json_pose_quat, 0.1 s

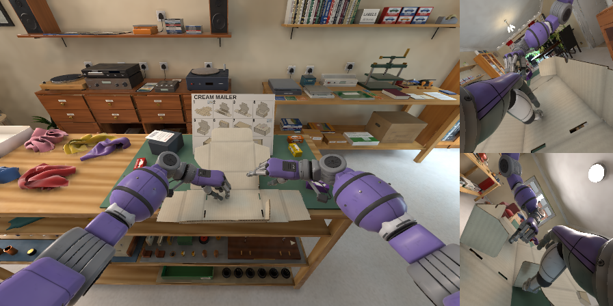R 577 -105 924, 39 50 -77, -3 85 53, 53, tips 15 0 124, 15 91 125, 6 44 74, -10 40 66. L 543 23 869, 2 -38 -92, -3 92 -38, 0, tips 15 -36 124, 16 -58 125, 6 -44 74, -10 -40 66. Base. Head 0 38. Camera 152 -1 1370, 79 0 -61, 0 -100 0
{"right": {"position": [0.577, -0.105, 0.924], "rotation": [0.196, 0.039, 0.941, 0.275], "gripper": 0.053, "thumb": [0.015, 0.000, 0.124], "index": [0.015, 0.091, 0.125], "middle": [0.006, 0.044, 0.074], "ring": [-0.010, 0.040, 0.066]}, "left": {"position": [0.543, 0.023, 0.869], "rotation": [0.006, -0.017, 0.981, -0.194], "gripper": 0.000, "thumb": [0.015, -0.036, 0.124], "index": [0.016, -0.058, 0.125], "middle": [0.006, -0.044, 0.074], "ring": [-0.010, -0.040, 0.066]}, "base": [0.000, 0.000, 0.000], "head": [0.001, 0.663]}

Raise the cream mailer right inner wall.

{"right": {"position": [0.565, -0.158, 0.925], "rotation": [0.159, 0.116, 0.944, 0.263], "gripper": 0.052, "thumb": [0.015, 0.002, 0.124], "middle": [0.006, 0.044, 0.075]}, "left": {"position": [0.542, 0.025, 0.859], "rotation": [0.003, -0.017, 0.981, -0.191], "gripper": 0.020, "thumb": [0.014, -0.016, 0.127], "index": [0.015, -0.058, 0.125], "middle": [0.006, -0.044, 0.075]}, "head": [-0.001, 0.664]}
